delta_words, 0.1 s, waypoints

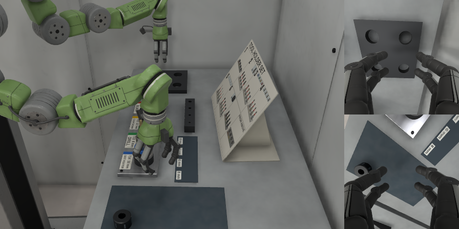R -59 674 773, 0 100 1, 82 0 57, 52, tips 19 -34 146, 18 34 146, -18 34 146, -18 -34 146. L -68 693 1525, -1 100 0, 4 0 100, 51, tips 18 34 147, 18 -34 147, -18 -34 147, -18 34 146. Base. Camera 812, -1 55 83, 100 3 0

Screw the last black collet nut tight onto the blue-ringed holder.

R left 19 down 20 near 27 ccw 11 close 1t500499500i500500500m500501500r500500500 L right 0 close 1t500500500i500500500m500500500r500500500 B501499500
